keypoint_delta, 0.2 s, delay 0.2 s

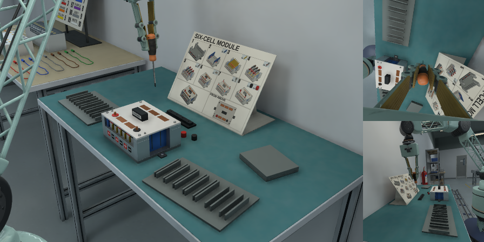R -122 407 1413, 12 98 -15, 71 2 70, 28. Camera 668, 0 46 89, 100 0 0

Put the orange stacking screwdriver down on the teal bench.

R517568539511500507494499483
